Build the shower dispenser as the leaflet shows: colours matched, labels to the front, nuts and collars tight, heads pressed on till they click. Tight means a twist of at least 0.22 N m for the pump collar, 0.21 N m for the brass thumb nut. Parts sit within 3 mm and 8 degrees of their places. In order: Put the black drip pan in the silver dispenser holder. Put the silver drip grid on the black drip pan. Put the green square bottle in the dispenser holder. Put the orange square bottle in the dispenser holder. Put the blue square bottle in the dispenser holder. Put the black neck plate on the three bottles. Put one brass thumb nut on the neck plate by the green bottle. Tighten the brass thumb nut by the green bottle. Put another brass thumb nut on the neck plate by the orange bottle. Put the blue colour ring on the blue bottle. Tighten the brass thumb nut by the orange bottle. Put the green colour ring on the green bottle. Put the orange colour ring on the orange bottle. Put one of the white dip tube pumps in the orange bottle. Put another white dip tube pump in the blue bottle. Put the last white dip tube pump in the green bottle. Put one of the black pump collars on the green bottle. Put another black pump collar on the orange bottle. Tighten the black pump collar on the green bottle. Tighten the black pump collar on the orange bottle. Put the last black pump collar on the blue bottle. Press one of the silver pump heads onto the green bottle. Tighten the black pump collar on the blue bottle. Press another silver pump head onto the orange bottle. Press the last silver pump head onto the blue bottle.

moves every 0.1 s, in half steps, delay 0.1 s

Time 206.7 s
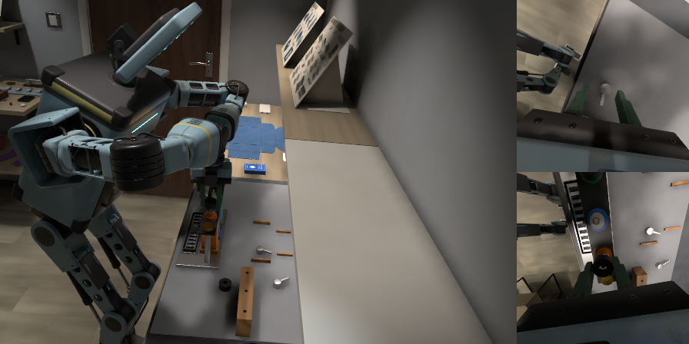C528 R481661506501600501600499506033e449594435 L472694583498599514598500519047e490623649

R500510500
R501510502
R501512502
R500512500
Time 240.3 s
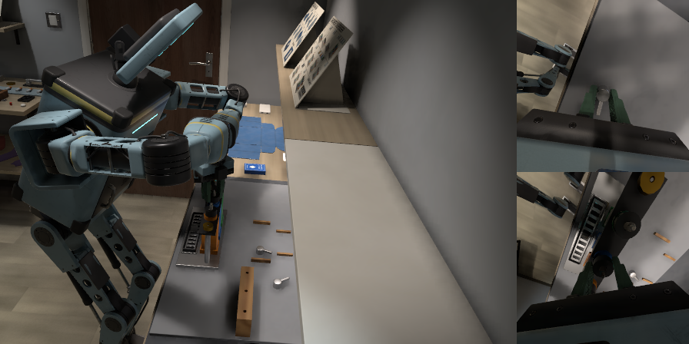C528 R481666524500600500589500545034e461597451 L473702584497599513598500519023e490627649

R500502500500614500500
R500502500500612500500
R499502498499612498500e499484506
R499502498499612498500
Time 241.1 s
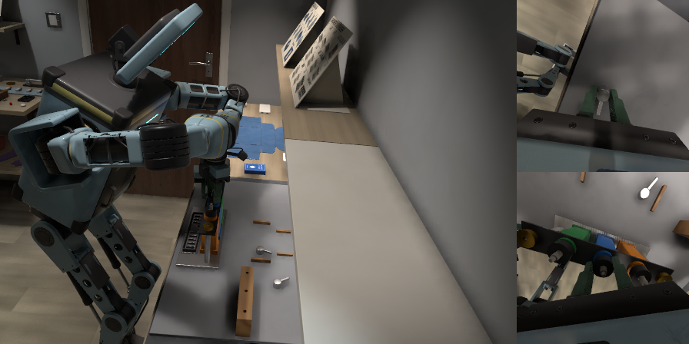C528 R481666524501600500531500405034e459589453 L473702584497599513598500519023e490627649

R499502498498612501500
R497502499498612501500
R497502499500612500500e494474513
R497500499500612500500
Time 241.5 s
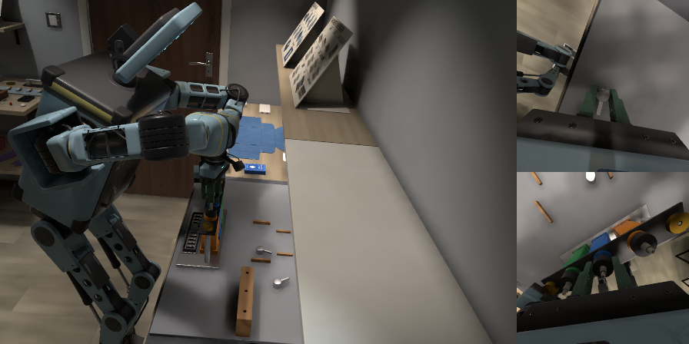C528 R481667524501600500449501414034e458585455 L473702584497599513598500519023e490627649

R498500501498612501500
R498500501498614501500
R498500501501606502500
R498500501501564502500
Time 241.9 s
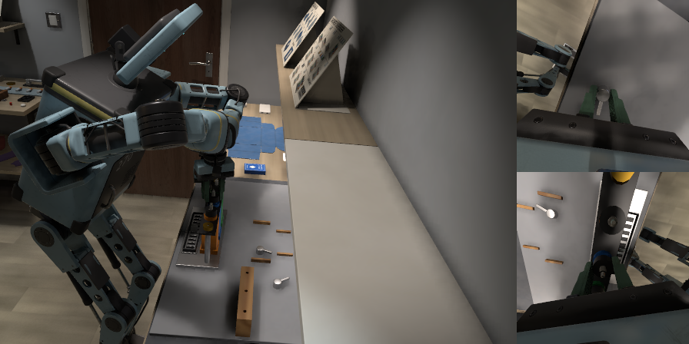C528 R481667524501600499402501482034e457580457 L473702584497599513598500519023e490627649

R500500500500522500500
hold
hold
R501500502501500502514
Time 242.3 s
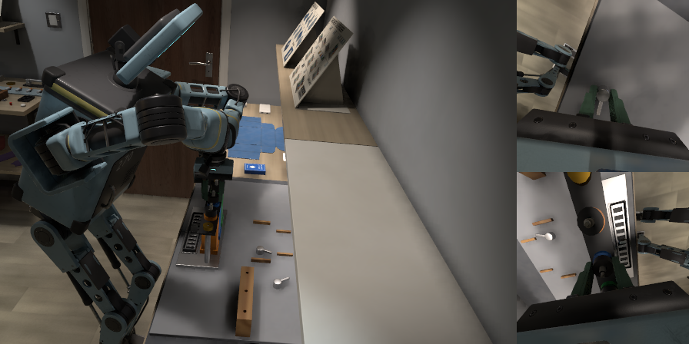C528 R481667524501600499400501501034e457579458 L473702584497599513598500519023e490627649

R501500502501500502513
R500500500
hold
R500500500499492498500e500494507
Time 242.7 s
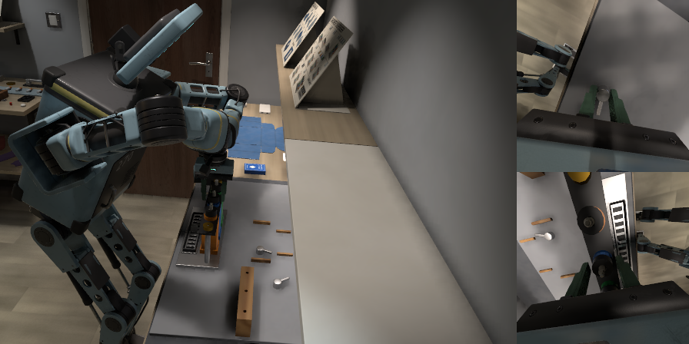C528 R481667524501600500400501501047e457580458 L473702584497599513598500519023e490627649

R500500500499452498500e502504499
R500500500498410501500
R499502498498392501500
R502500499500388500500
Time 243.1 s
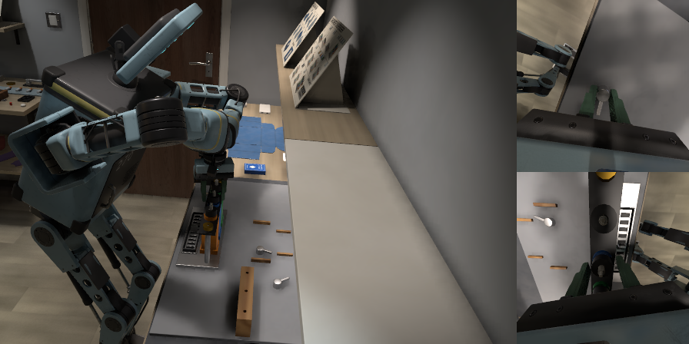C528 R481667524501600499410500457047e458583456 L473702584497599513598500519023e490627649

R500500500500388500500e505522490
R500500500500388500500
R500500500500388500500
R500502500500388500500e505522492
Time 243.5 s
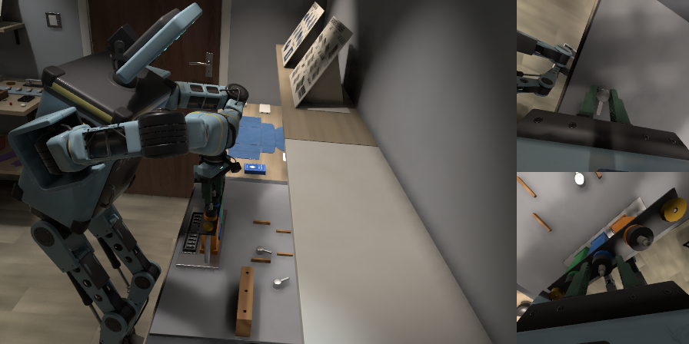C528 R481667524501600500474500403047e459588453 L473702584497599513598500519023e490627649

R500500500500388500500
R498500501500388500500
R500500500498388501500e503512498
R500500500498388501500
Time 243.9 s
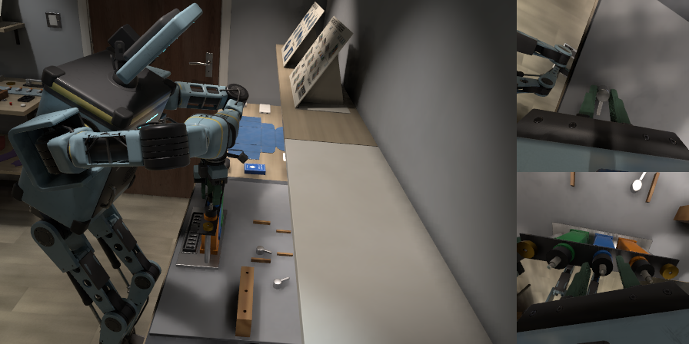C528 R481667524501600500556499417047e460592452 L473702584497599513598500519023e490627649

R500500500500388500500
R500502500500388500500
R502502499500388500500e501512494
R500500500500388500500
